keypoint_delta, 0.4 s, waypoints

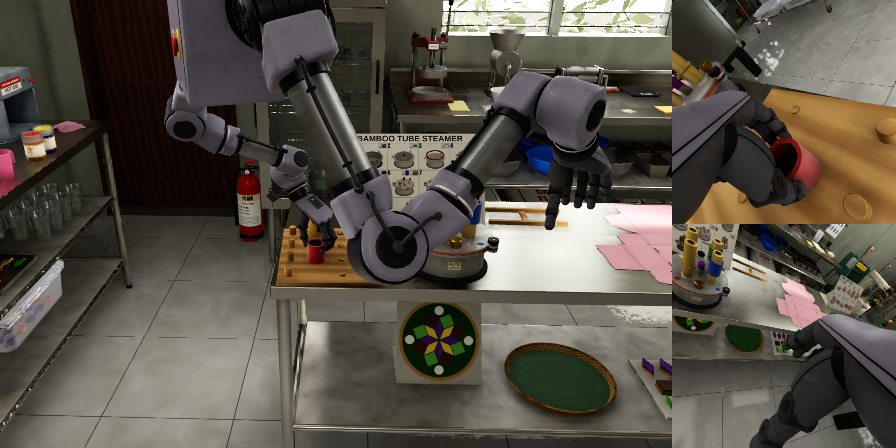R 375 392 888, 0 100 0, 60 0 80, 96, tips 15 -12 123, 26 105 124, 5 106 125, -16 106 122, -40 102 103. L -54 747 1449, 0 100 0, -85 0 52, 45, tips 14 -16 125, 23 -76 126, 5 -77 126, -11 -40 66, -27 -37 59. Base. Camera 806, 0 43 90, 100 0 0

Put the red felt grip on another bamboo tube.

Rt500500500i500500500r500500500 L500500500516500491485500510t502477495i499513497m500511496r500500496l500500497
